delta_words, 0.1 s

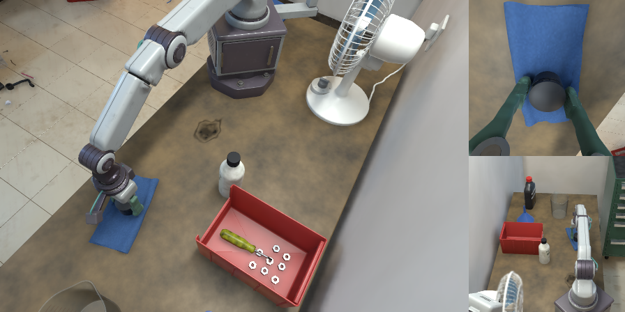R -220 693 269, 0 100 0, -86 -1 51, 52. Camera 723, 6 86 51, 100 -7 0

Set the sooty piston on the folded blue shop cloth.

R right 0 open 19
